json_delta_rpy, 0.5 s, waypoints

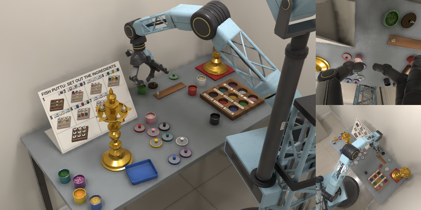R 713 399 165, -20 -8 -98, 44 -90 -1, 21, tips 0 -24 158, 30 124 158, 0 21 160, -30 125 157. Base. Camera -792 842 1284, 74 -25 -63, -32 -95 0

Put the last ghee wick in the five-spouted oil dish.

{"arm": {"position": {"x": 78.0, "y": -90.2, "z": -110.1}, "rotation": {"roll": 0.0, "pitch": -0.4, "yaw": -3.4}, "thumb": {"thumb_x": 0.0, "thumb_y": -0.3, "thumb_z": 0.0}, "index": {"index_x": 0.0, "index_y": 1.9, "index_z": -1.4}, "middle": {"middle_x": 0.0, "middle_y": 0.1, "middle_z": -0.1}, "ring": {"ring_x": 0.0, "ring_y": -0.3, "ring_z": 0.4}}, "base": {"forward": -0.1, "left": 0.0, "turn_left": 0.0}}
